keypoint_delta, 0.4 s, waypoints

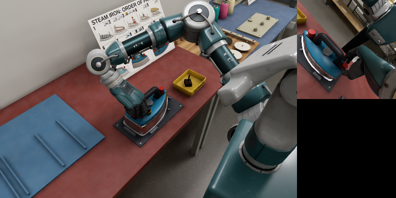R -49 600 509, 0 100 0, 91 0 -42, 23, tips 15 28 124, 24 67 125, 6 66 125, -10 40 66, -21 39 60. Base. Camera 707, 0 72 69, 100 0 0

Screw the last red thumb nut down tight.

R500500500509500496491500504t500504500i500494500m500493500r500500499l500500500 B500500500
